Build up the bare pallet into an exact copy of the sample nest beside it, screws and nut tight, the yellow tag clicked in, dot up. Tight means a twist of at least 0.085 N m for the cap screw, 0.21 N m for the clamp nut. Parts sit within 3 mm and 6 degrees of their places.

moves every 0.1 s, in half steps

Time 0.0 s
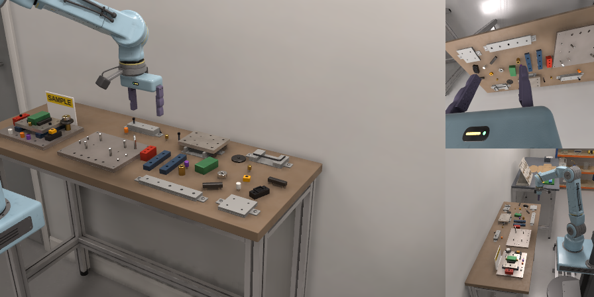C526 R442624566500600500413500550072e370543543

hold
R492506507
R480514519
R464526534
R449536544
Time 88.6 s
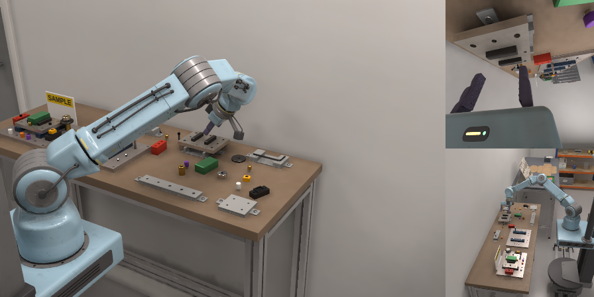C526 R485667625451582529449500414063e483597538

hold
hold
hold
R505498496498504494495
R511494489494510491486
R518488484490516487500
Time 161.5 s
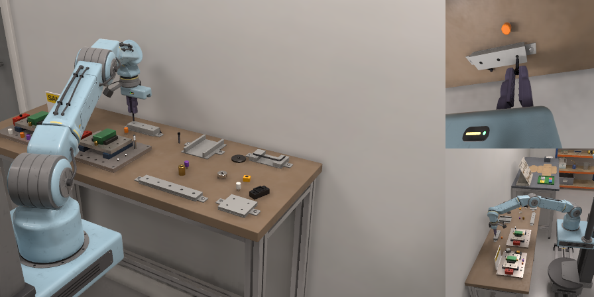C526 R419669675500600500413500549008e412604595

R471470475
R453478458500502500500
R440490446
R436494442e481430462
R432494443
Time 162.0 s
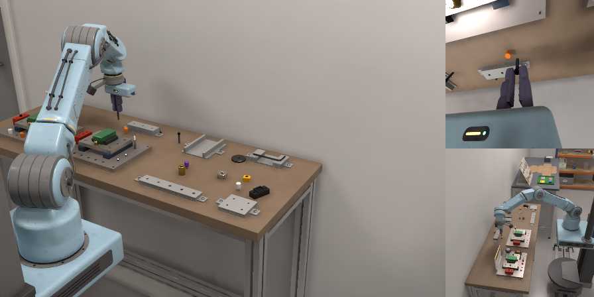C526 R406664664500600500414500550008e407586587

R433492445
R434490447498502501500
R437492445
R443496447
R452500450500500500500
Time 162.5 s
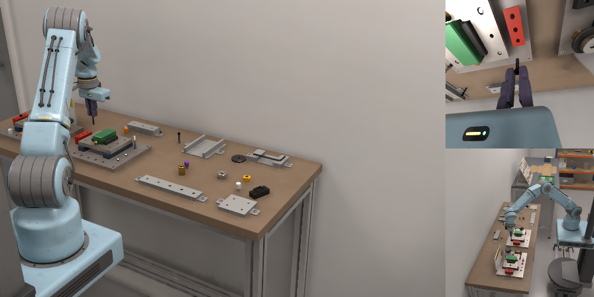C526 R389662649500600500414500551008e400573578

R466504458
R480510471
R492514484
R496514491
R499510496
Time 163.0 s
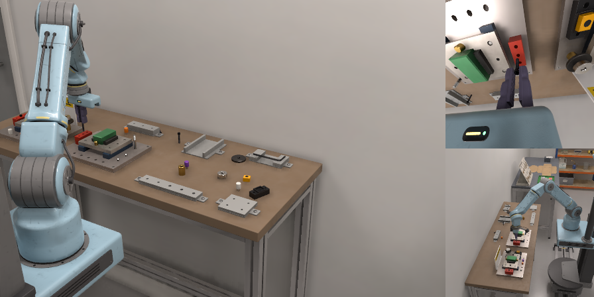C526 R383665642500600500414500551008e397570575

hold
hold
R500500500
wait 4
R498500501
R496500500
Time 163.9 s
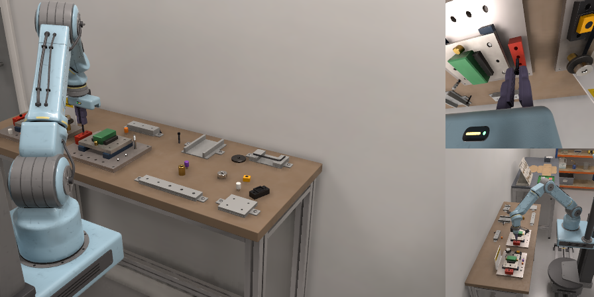C526 R383666642500600500414500551008e397570575

R496504500
R498506501
R500508500
R500508500
R500508500
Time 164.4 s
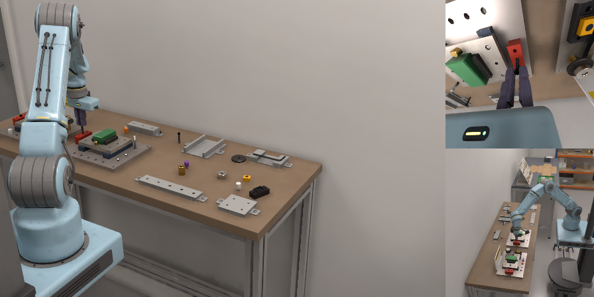C526 R383667642500600500414500551008e397571575

R500508500
R499506498
R499506498
hold
hold
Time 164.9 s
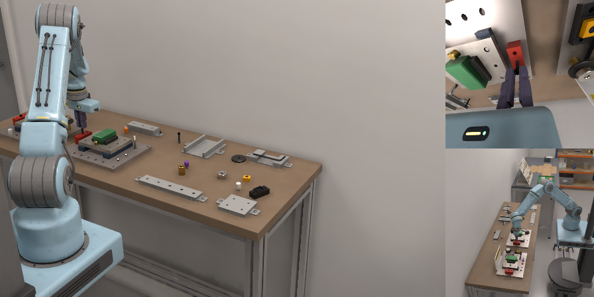C526 R383669642500600500414500551008e397571576

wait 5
R500502500
R500506500
R500510500
R500514500
R501514502
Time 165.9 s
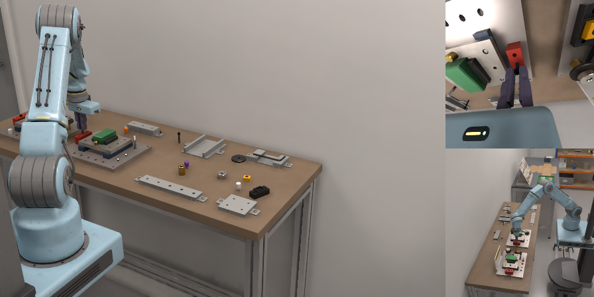C526 R383671642500600500414500551008e397572577

R501512502
R502512499
R502512499
R500510500
R500508500
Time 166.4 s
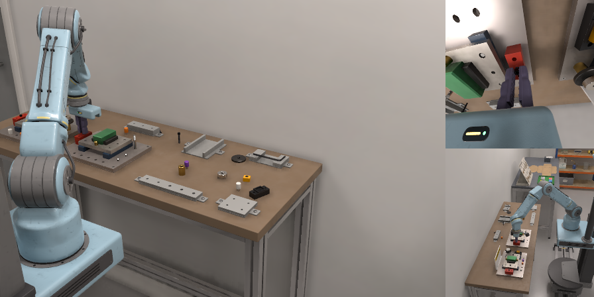C526 R383674642500600500414500551008e397574578

hold
hold
hold
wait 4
R501504502500528500500
R501504504500556500500
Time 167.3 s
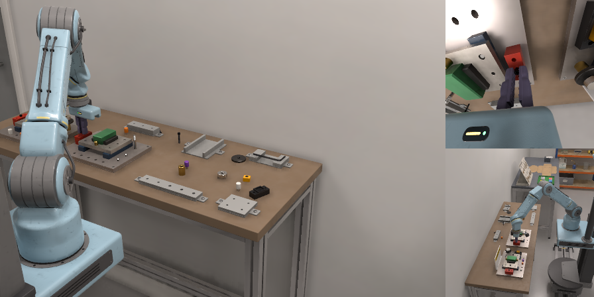C526 R383674642500600500415500553008e396574578

R503504503500576500500
R503504503500588500500
R503504503500592500500
R503502503500594500500
R505502502500594500500
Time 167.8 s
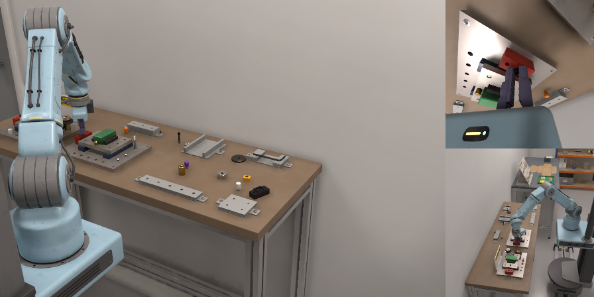C526 R384674642500600500485500599008e388574577

R505502502500594500500
R505502502500594500500e474504500
R504502500500594500500
R504502500500592500500
R504502500500590500500
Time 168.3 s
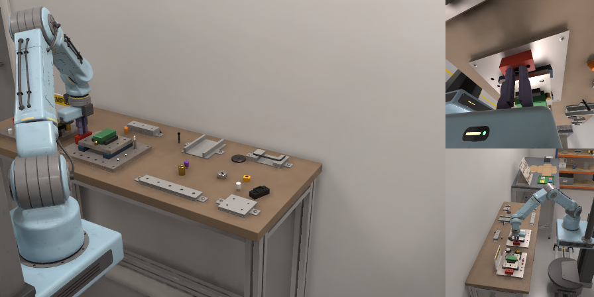C526 R384674642500600500560500580008e380575577

R504502499502582499500
R504502499502568499500
R504502500500540500500
R503502501500514500500
hold
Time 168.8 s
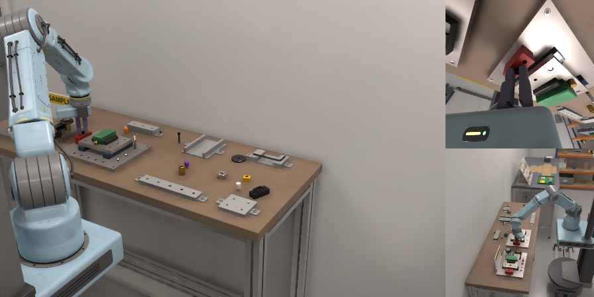C526 R385674641499600500594500535008e374576576

hold
hold
R503502501500524500500
R502502499499548498500
R502502499499564498500
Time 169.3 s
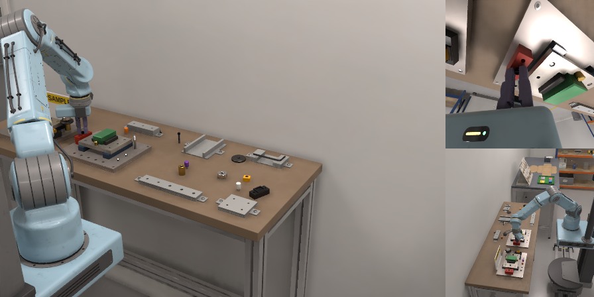C526 R385674641500600500598500518008e372576576

R504504499500574500500
R503504497502578499500e456518498
R501504497499576498500e434534496
R501504497499568498500e428544498
R502502499501556497500e437542499
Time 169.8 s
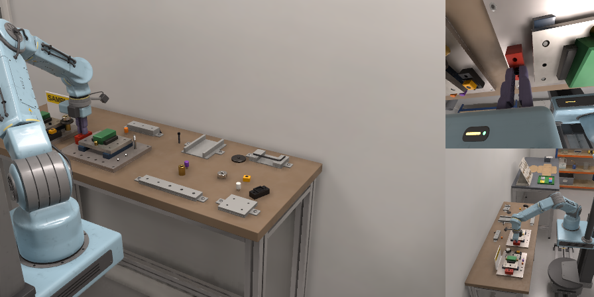C526 R385674641499600500585500448008e358583575

R502502499501532497500
hold
R503502501500502500500
hold
R503502501500502500515
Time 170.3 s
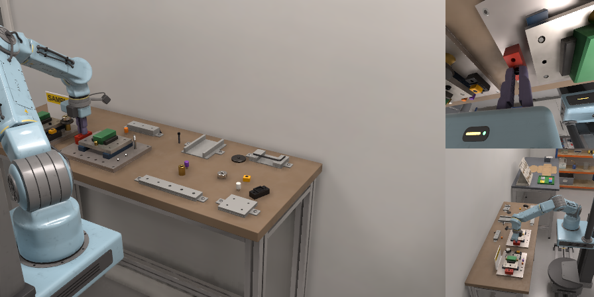C526 R385674640500600500580500440008e354586575

R503502501500500500506e492508501
R502500499
R501498497e487510499
R504498499500496500500
R503500501500470500500e489512500
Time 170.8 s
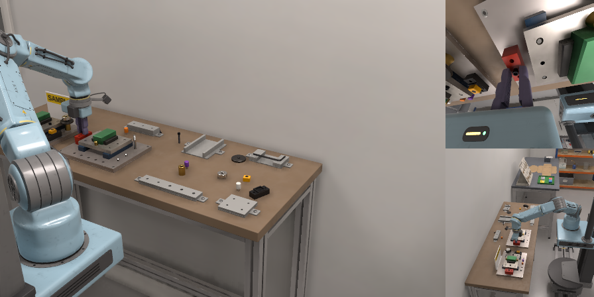C526 R385674640500600500581500441014e352588575

R503500503500442500500
R501502504500418500500
R503500507500404500500
R501498508500398500500
R498498507500400500500
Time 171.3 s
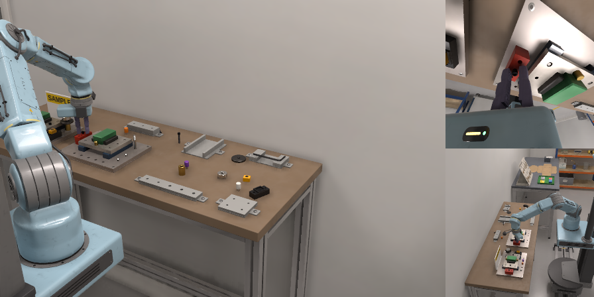C526 R386674642500600500597500523014e359584576

R498498507500400500500
R496500506500398500500
R493500505500398500500
R493500505500398500500
R495500504500400500500
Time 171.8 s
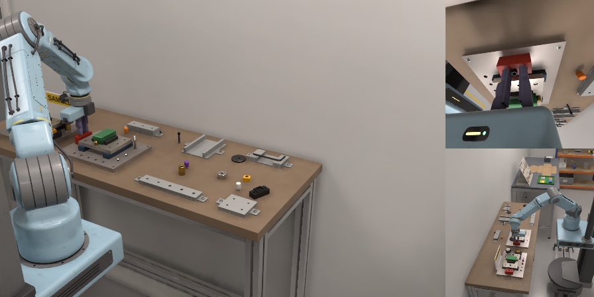C526 R384674643500600500536500593014e370578576

R494500500500398500500
R494498500500398500500
R493500498498400501500
R495502498500400500500
R494500496500398500500
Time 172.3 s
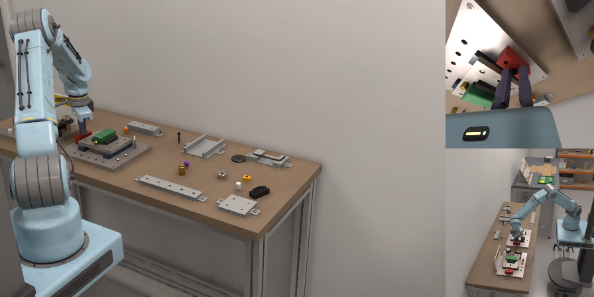C526 R383674643500600500444500583014e380575577

R493498494500398500500
R496500495500398500500
R497502493500398500500
R499502492500398500500
R499500492500400500500
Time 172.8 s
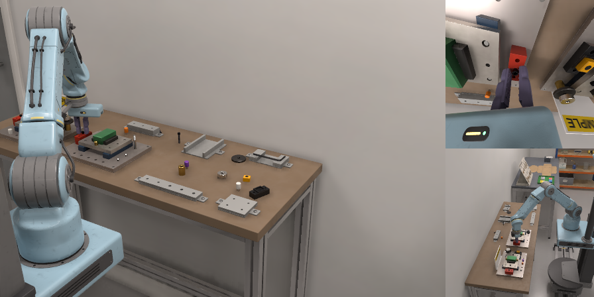C526 R382674641500600500401500510014e390573577

R502500493500398500500
R502500495500398500500
R505500496500400500500
R505500496500400500500
R505500496500400500500
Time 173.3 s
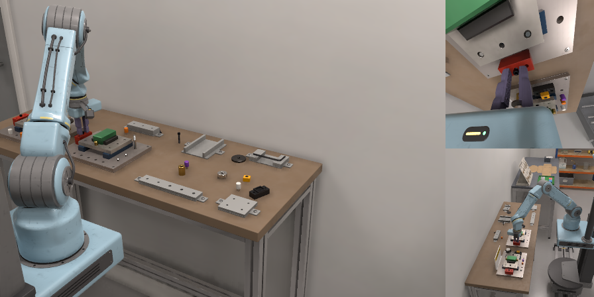C526 R383674640500600500442500418014e400573578

R505500496500398500500
R507500497500398500500
R508500499500398500500
R507500502501398502500
R505500502501398502500
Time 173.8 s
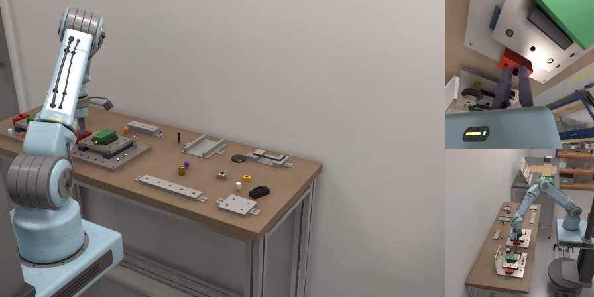C526 R385674640500600500536500407014e410575579

R505500502500402500500
R503500503500412500500
R503500503500428500500
R503500503500458500500
hold
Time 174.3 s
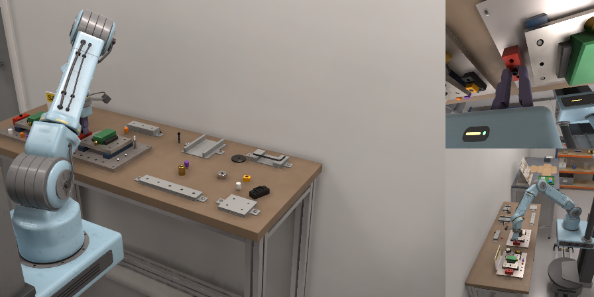C526 R385674640500600500583500445014e416578580

hold
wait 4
R498502501
R494502502500500500486
hold
hold
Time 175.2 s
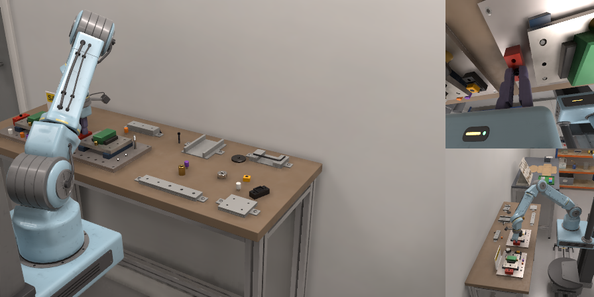C526 R385675641500600500583500445009e416578580

hold
hold
hold
hold
hold
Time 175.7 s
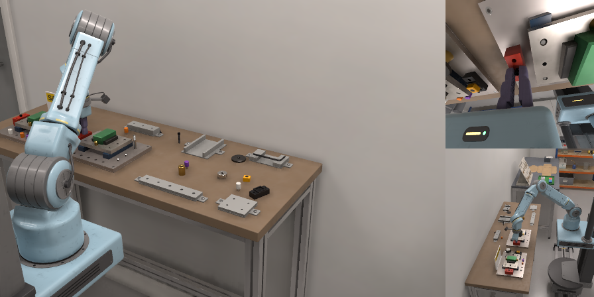C526 R385675641500600500583500445008e416578580

R500500500500504500500
R499500498500530500500
R499500496500560500500
R497500497500582500500
R496500495500596500500
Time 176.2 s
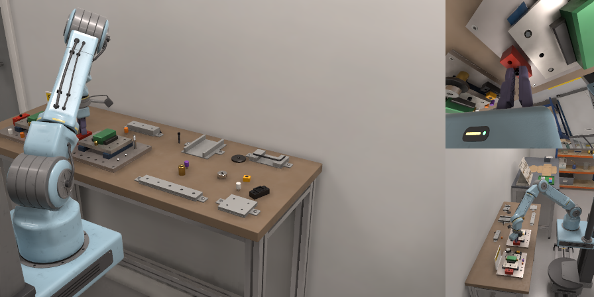C526 R384675640500600500547500412008e413577579

R495500498500602500500
R495500498500602500500
R494500500500604500500
R494500500500604500500
R494498502500602500500
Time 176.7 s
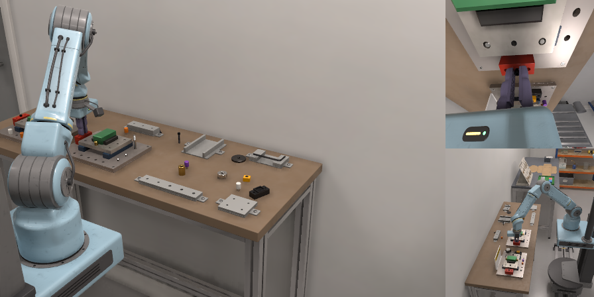C526 R383675640500600500463500407008e403574578

R494498502500602500500
R495498504500602500500
R495498504500602500500e456498498
R496498506500602500500
R496498506500602500500
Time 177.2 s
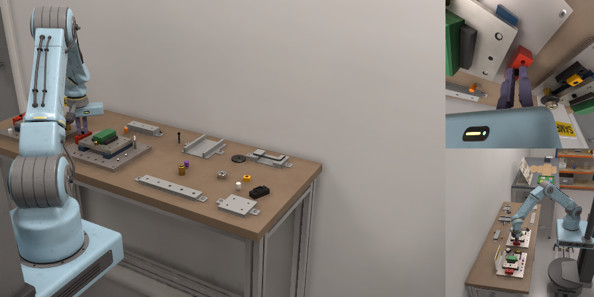C526 R383675641500600500401500488008e393573577

R498498505500602500500
R498498507500602500500
R500498506500602500500
R500500506500602500500
R500500506500602500500
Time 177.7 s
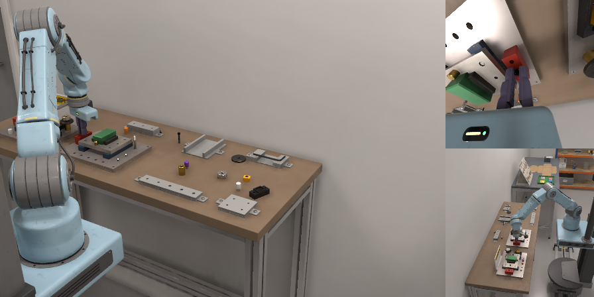C526 R383675642500600499435500576008e383574577

R502498506500602500500
R502498506500602500500
R504498505502602499500
R503498503502602499500
R504498500500602500500
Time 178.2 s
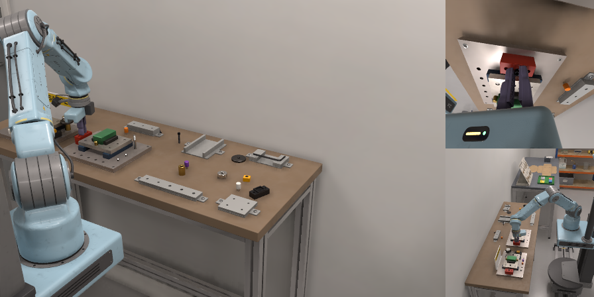C526 R384675642500600500526500597008e373577576

R504498500500604500500
R504498500500602500500
R504498499500600500500
R504498499502602499500
R504498499502604499500
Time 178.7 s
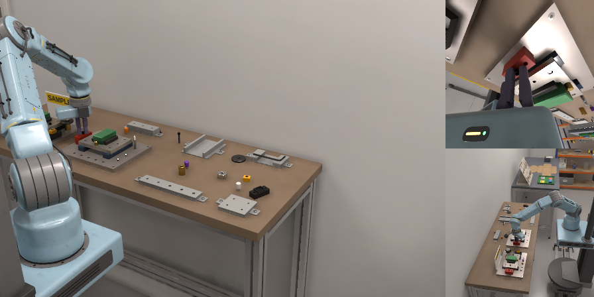C526 R385675642500600500590500543008e362581576

R501498497500602500500
R501498497500590500500
R499498498502572499500
R500496500501540497500
R500496500500514500500
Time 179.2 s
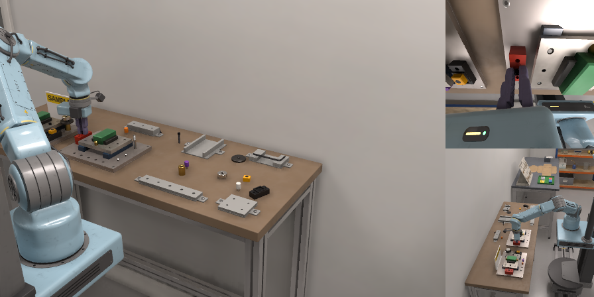C526 R385675641500600500596500471008e354587575

R501496502500502500500
hold
hold
R500496500500498500515
R502496499500498500506
hold
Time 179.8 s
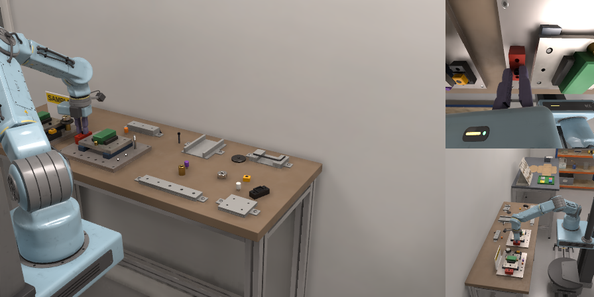C526 R385674641500600500596500470014e354586575

R502500499500494500500
R503502501500470500500
R503502501500440500500
R501500504500418500500
R500498506500404500500
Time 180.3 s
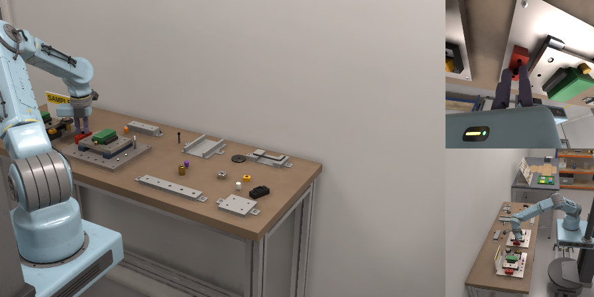C526 R385674641500600500600500510014e359583575

R498498507500398500500
R498500507500396500500
R496500506500396500500
R495500504500398500500
R493500503500398500500
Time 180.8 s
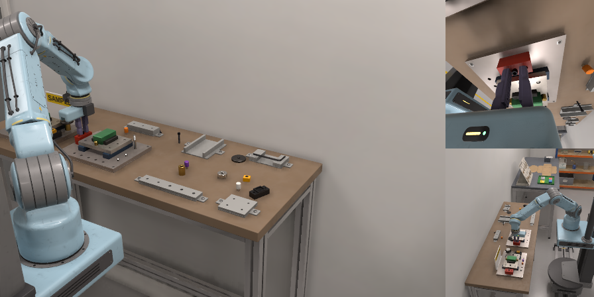C526 R384674643500600501547500588014e370578576

R494500500498398501500
R494500500500398500500
R496500500500398500500
R493500498500398500500
R495500498500398500500
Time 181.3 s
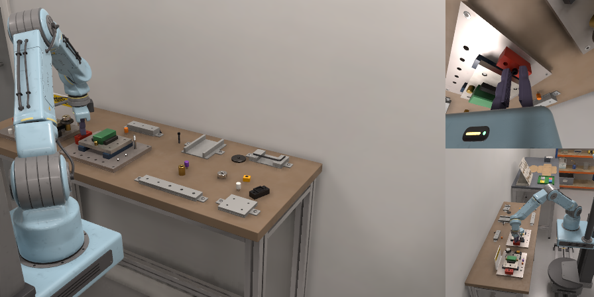C526 R383674643500600500463500593014e380575577

R496500495500396500500
R496500495500398500500
R497500493500398500500
R499500492500398500500
R499502492500396500500
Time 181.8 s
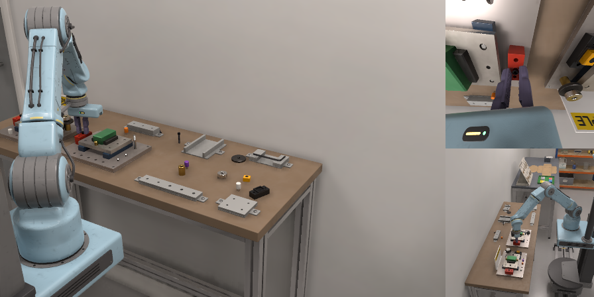C526 R382674641500600500401500512014e390573577

R500502494500398500500
R502500493500398500500
R502498493500400500500
R504498494500398500500
R505500496500398500500e529500502
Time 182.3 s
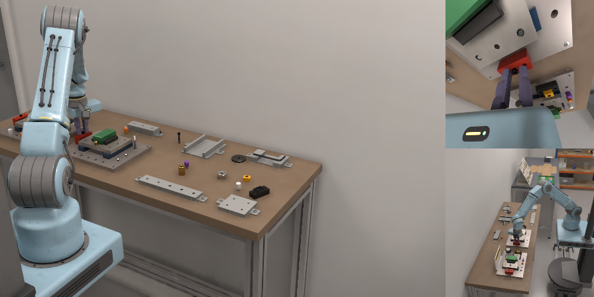C526 R382674640500600500434500425014e400573578

R507500497500398500500
R507500497500398500500
R508500499500398500500
R507500502501398502500
R505500502501396502500
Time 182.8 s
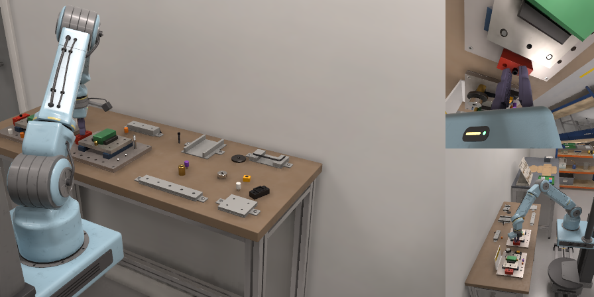C526 R384674639500600500526500403014e409575579

R508500503500400500500
R506500504500410500500
R503500503500428500500
R501500502500458500500
hold
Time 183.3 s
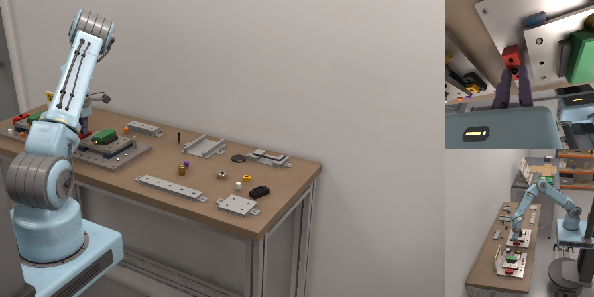C526 R385674640500600500582500443014e416577580

hold
hold
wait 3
R496502501
R495502504500500500486
hold
